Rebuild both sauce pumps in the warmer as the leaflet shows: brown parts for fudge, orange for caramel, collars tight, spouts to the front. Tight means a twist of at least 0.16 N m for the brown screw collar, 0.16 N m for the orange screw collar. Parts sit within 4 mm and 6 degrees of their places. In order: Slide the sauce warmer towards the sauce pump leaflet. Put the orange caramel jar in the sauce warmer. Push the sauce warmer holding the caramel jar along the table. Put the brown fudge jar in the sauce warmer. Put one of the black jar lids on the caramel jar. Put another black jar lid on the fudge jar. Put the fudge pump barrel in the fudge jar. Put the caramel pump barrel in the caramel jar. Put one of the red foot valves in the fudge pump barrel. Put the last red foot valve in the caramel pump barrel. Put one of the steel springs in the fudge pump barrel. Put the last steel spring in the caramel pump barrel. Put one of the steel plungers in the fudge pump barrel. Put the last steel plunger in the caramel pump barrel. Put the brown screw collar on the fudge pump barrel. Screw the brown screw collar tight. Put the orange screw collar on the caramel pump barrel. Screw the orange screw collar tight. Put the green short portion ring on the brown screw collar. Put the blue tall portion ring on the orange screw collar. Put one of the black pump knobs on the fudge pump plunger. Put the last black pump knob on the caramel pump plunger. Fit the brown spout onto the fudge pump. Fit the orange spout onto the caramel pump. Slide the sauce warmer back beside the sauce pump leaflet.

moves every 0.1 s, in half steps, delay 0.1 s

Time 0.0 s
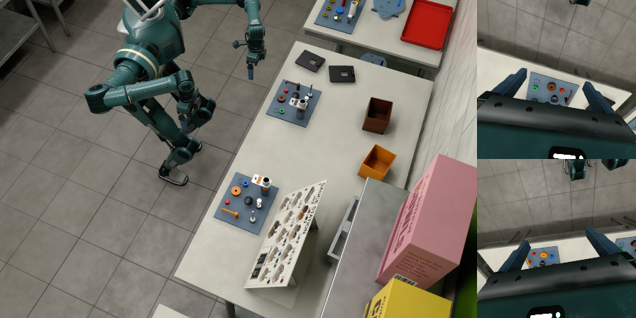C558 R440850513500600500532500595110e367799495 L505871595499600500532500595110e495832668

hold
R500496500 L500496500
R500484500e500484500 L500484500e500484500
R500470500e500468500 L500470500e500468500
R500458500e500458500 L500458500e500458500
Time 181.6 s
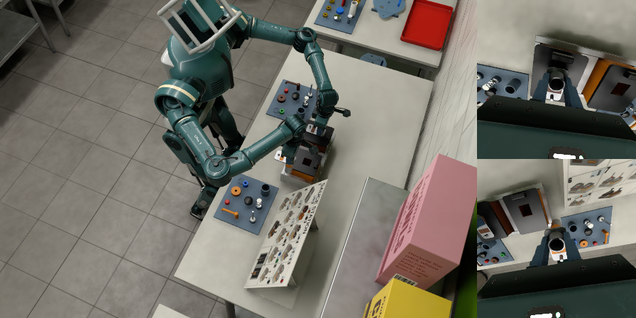C558 R536856468500600500460500408028e472810430 L572882518501600500460500408028e555824591

hold
hold
hold
L500500500500500500518
hold
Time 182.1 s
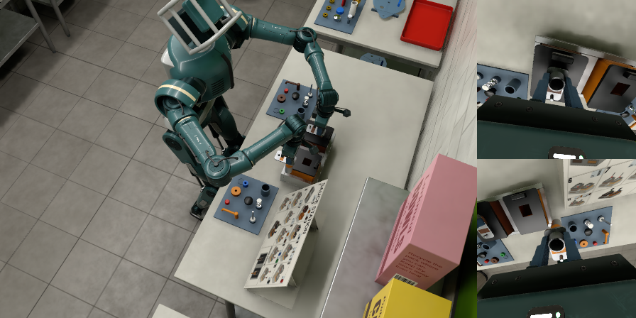C558 R536856468500600500460500408028e472809430 L572882518501600500460500408033e555824591

hold
hold
hold
hold
L500486500
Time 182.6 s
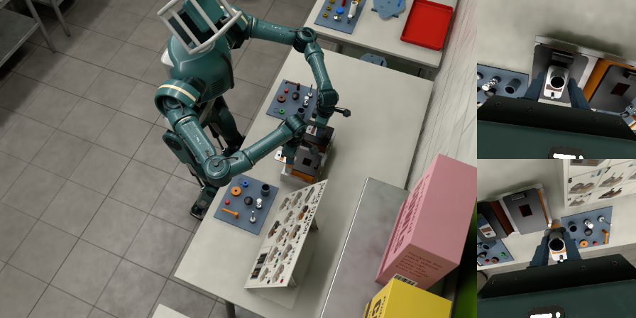C558 R536856468500600500460500408028e472809430 L572882518501600500460500408046e555824591

L498472504500500500484
L495452515
L488444528
L481468551
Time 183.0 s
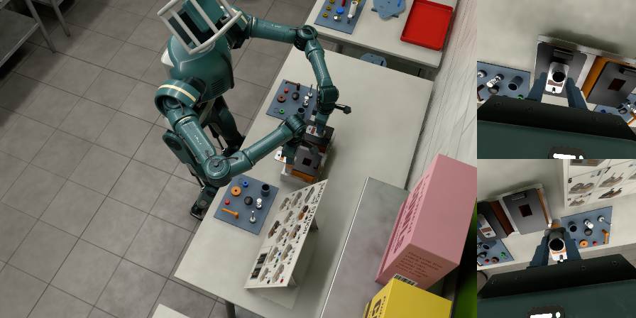C558 R536856468500600500460500408028e472809430 L571874520501600500460500408030e556819595

L474502574
L471518584
L471522584
L471522584
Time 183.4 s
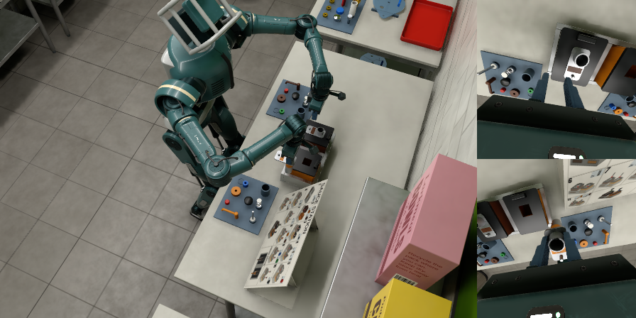C558 R536856468500600500460500408028e472809430 L566874536501600500460500408030e555821613

L469520583
R505500503 L469520583
R510500507 L469522587
R520500514 L468524585
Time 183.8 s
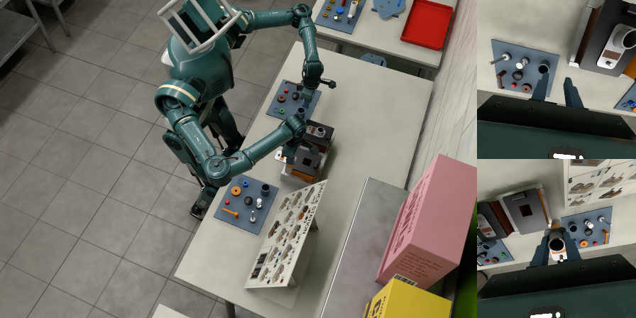C558 R537856469500600500460500408028e473810430 L559878554501600500460500408030e550822632

R526502520 L468528580
R531504523 L471532579
R533504523 L472534578
R533502523 L474538574
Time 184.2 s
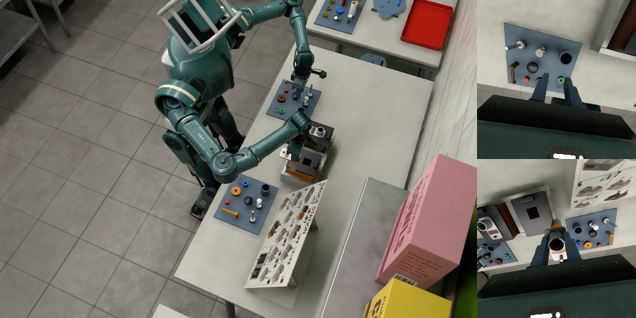C558 R543857473500600500460500408028e480810435 L552885572501600500460500408030e540823648

R533504523 L474544574
R534504522 L474546574
R534504522 L477548571
R534504522 L478556561
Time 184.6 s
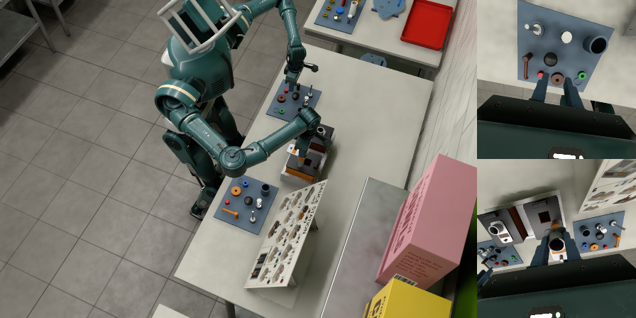C558 R551858478500600500460500408028e487810441 L547894589501600500460500408030e528821661

R529504522 L479562545
R520502517 L486552527
R512500511 L493536514
L496518504
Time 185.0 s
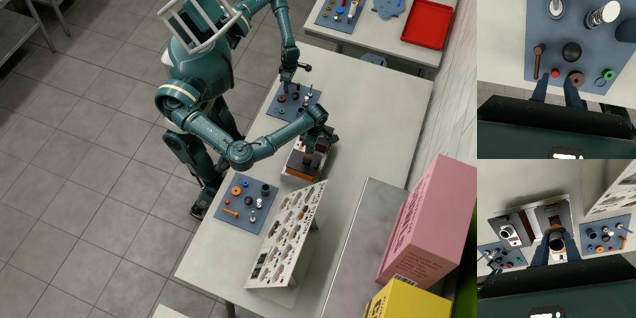C558 R556859482500600500460500408028e491810445 L543906597501600500460500408030e524822664

R502498501
hold
hold
L501500498
R499504502499498502500 L501504498
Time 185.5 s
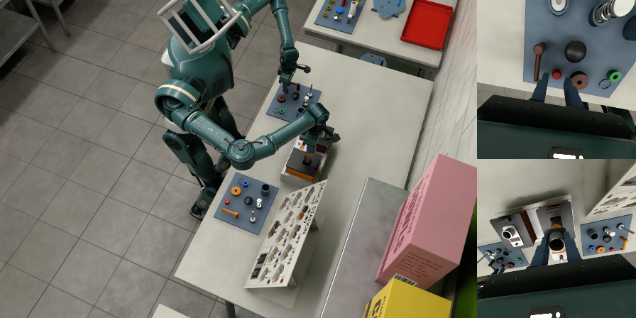C558 R557859482500600500460500408028e491810445 L543907598501600500460500408030e524822664

R501508503 L501510498
R502510501500500500500 L500512500
R500510500 L500512500
R498512499 L500512500
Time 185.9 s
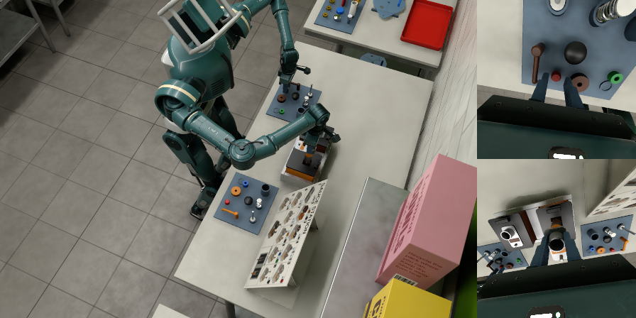C558 R557861483499600500461499408028e492811446 L543910597501600500460500408030e525823663

R498510499 L500512500
R498510499 L500510500
R500510500 L500508500
R500510500 L500508500
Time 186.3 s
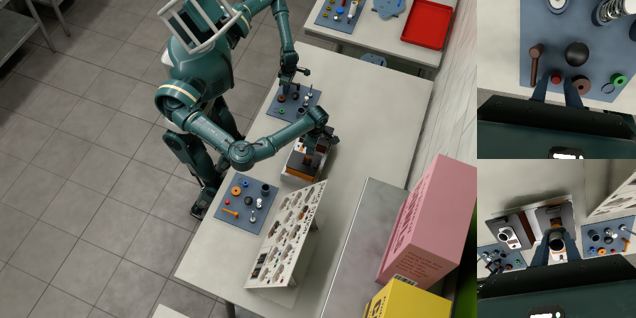C558 R557864483500600500461500408028e491812445 L543912597501600500460500408030e526824662

R500510500 L500508500
R500510500
R499510502
R499510502
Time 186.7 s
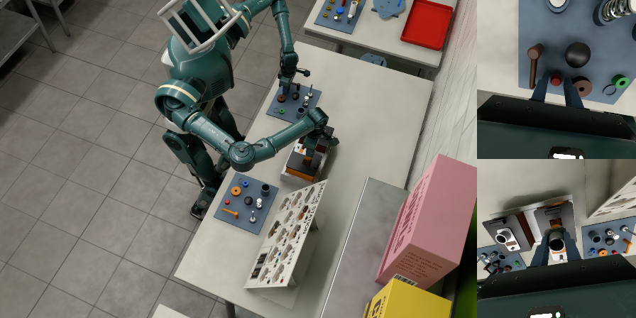C558 R557866483499600500461500408028e491813445 L543913597501600500460500408030e526824662

R500510500
R502510501
R502510501
R500508500
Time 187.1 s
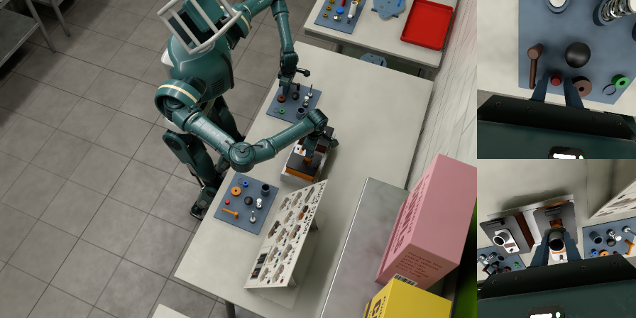C558 R557868483499600500461500408028e491815446 L543913597501600500460500408030e526824662

R500508500
R500510500
R499510502
R499510502
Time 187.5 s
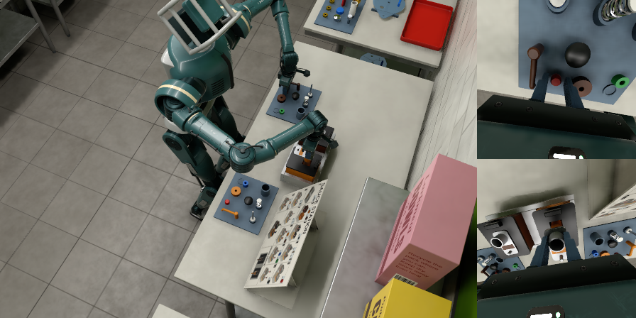C558 R557871483499600500461499408028e491816446 L543913597501600500460500408030e526824662

R500510500
R500510500
R499510502
R499510502
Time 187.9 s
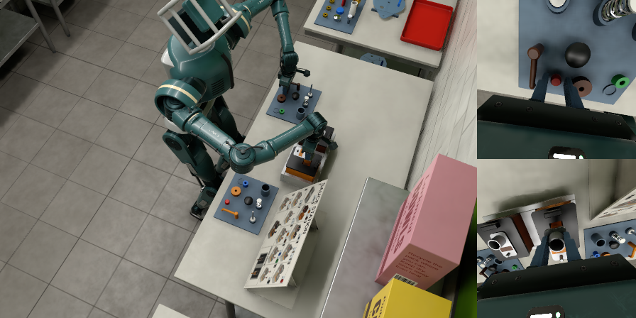C558 R557873483499600500461500408028e491817446 L543913597501600500460500408030e526824662

R500510500
R500510500
R500512500
R500512500
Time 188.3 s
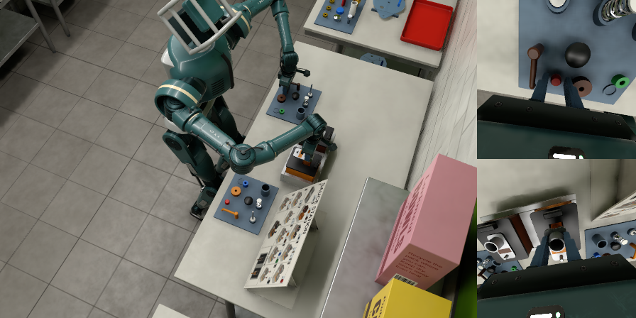C558 R557876483499600500461500408028e491818446 L543913597501600500460500408030e526824662

R500510500
R500510500
R500510500
R500510500
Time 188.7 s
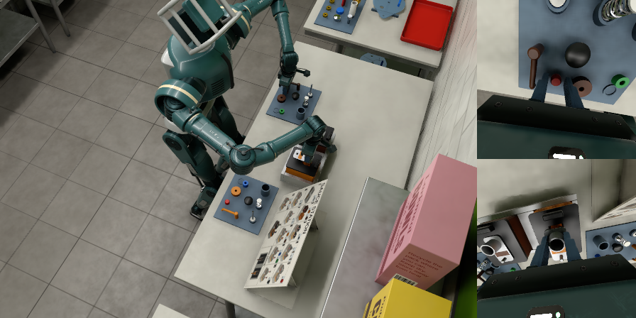C558 R557878483499600500461499408028e491819446 L543913597501600500460500408030e526824662

R500510500
R500510500
R500510500
R500510500
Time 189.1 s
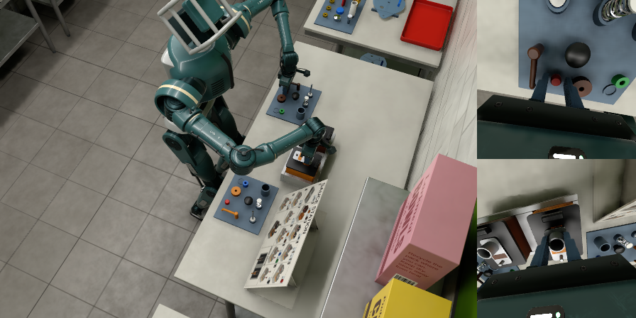C558 R557881483499600500461500408028e491821446 L543913597501600500460500408030e526824662

R500510500
R500510500
hold
R500500500
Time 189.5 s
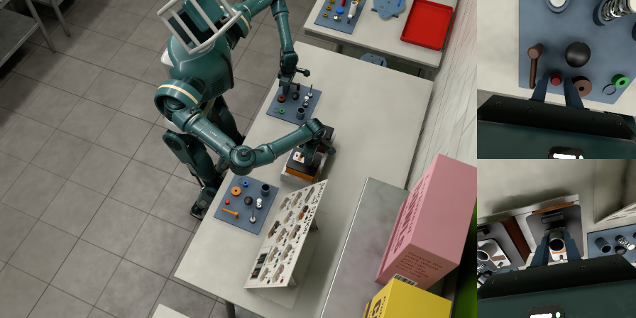C558 R557882483500600500461500408028e491821446 L543913597501600500460500408030e526824662

hold
hold
hold
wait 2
R500500500500500500518 L500500500500500500470
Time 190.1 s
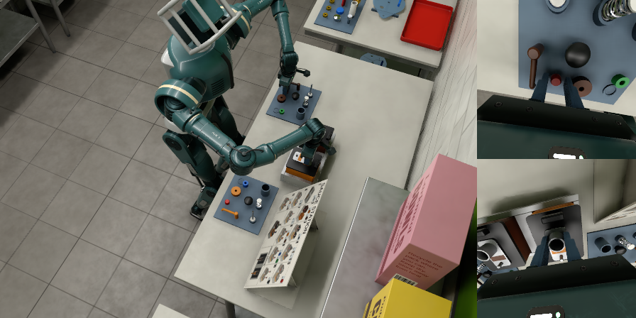C558 R557882483500600500461500408028e491821446 L543913597501600500460500408030e526824662

hold
hold
hold
hold
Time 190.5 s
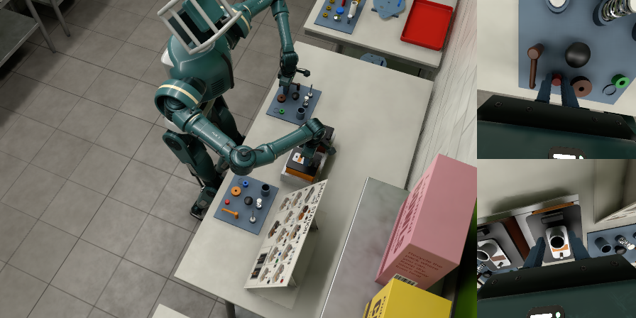C558 R557882483500600500461500408046e491821446 L543913597501600500460500408018e526824662

hold
R500486500 L500486500
R498468499500500500484 L500470500
R488450494 L501446498
R471444487 L501424494
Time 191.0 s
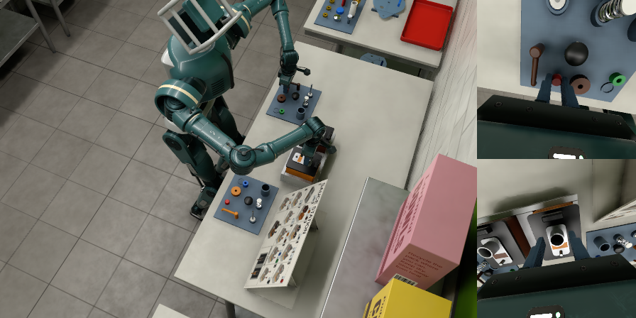C558 R556877483500600500461500408039e490818445 L543909597501600500460500408018e524822664

R444466478 L506414483
R421496471 L512418468
R415512468 L516424454
R415516468499502502500 L519426445
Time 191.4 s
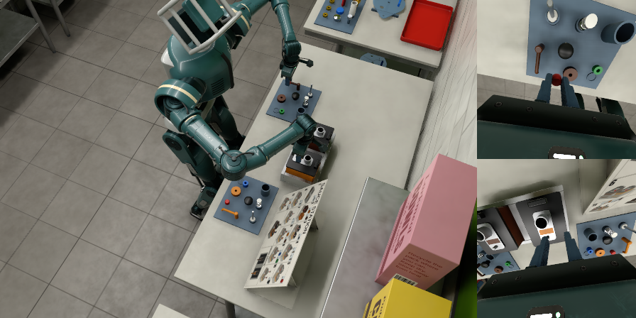C558 R543872478500600500461500408030e478817434 L545890592501600500460500408018e527819662

R415522468 L523432438
R414526465 L526440430e559500440
R417530465 L529458421
R416534466 L533472413
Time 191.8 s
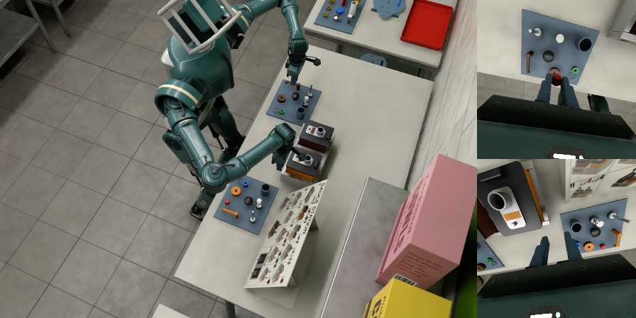C558 R524876470500600499460499408030e462818425 L550876578501600500460500408018e539820649

R416538466 L534484412
R420536468 L533490413
R417534469 L533492413
R417536469 L535490414e534496416
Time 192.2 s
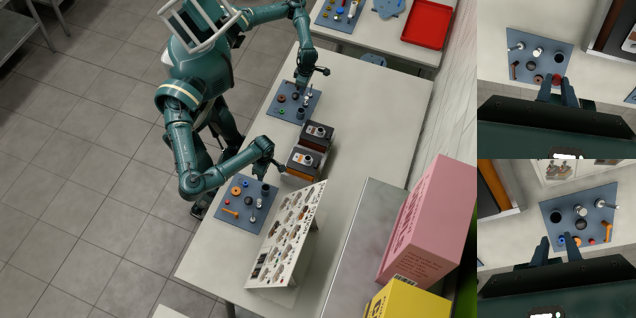C558 R506884463500600499460499408030e442820420 L557873558500600500460500408018e550822630

R420536468 L535490414
R421536466 L533490413
R422536467 L531492413
R423540470 L532496411
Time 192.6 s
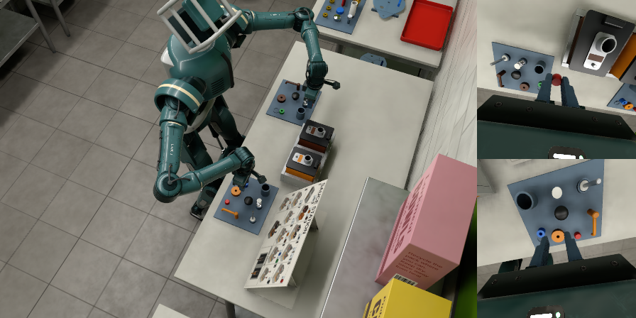C558 R490891457499600499460499408030e427819420 L564871542500600500460500408018e554821616

R435554474 L533504413
R454564481 L533508422
R474552489 L525508443
R487534495 L515506465
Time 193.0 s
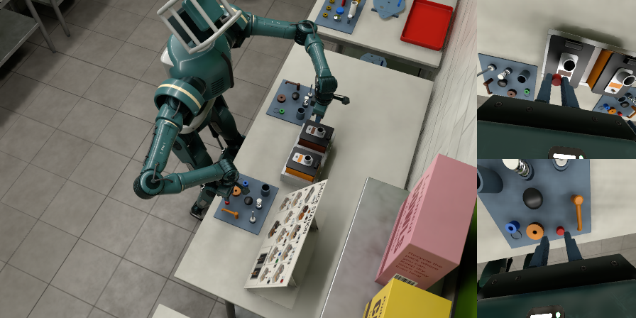C558 R475904451499600499460499408030e414818422 L571871521500600500460500408018e555821593

R495516497 L508504484
hold
hold
hold
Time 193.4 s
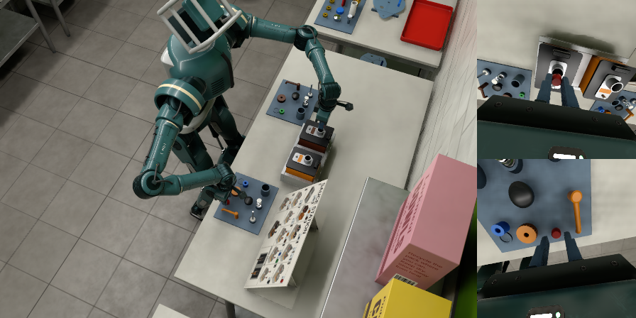C558 R474908451499600499460499408030e414818422 L572872518501600500460500408018e555821591

R502502501 L500502500
R502506501 L499506497
R502508501 L499510497
R500508500 L499510497
R500508500 L500510500
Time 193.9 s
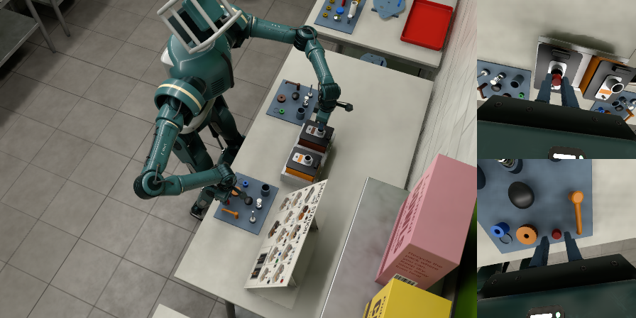C558 R475909451499600499460499408030e415819422 L572873518501600500460500408018e555822590

R499508502 L500510500
R499508502 L500512500
R500508500 L501512498
R500510500 L501512498
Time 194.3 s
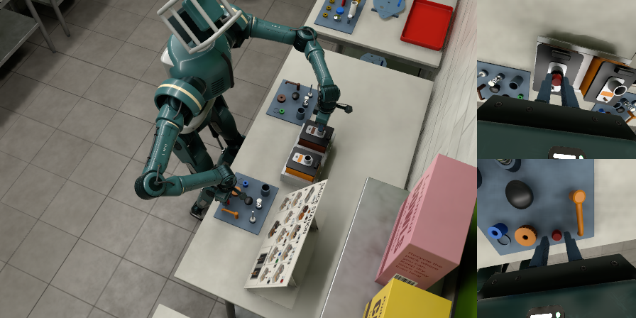C558 R474911451499600499460499408030e416819422 L572876518501600500460500408018e555823590

R500510500 L501510498
R500510500 L500510500
R500506500 L500508500
hold
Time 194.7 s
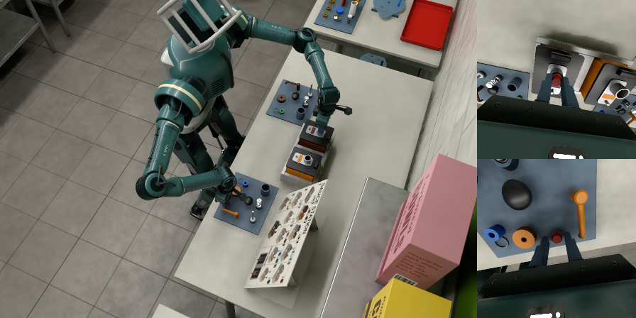C558 R475913451499600499460499408030e417820421 L573878517501600500460500408018e554824590

hold
L500500500
R500500500500500500470 L500500500500500500515
L500500500500500500513
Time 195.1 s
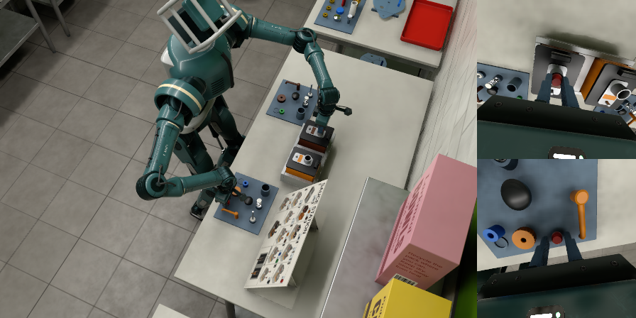C558 R475913451499600499460499408030e417820421 L572878517501600500460500408018e554824590

hold
hold
hold
hold
R500488500 L500490500
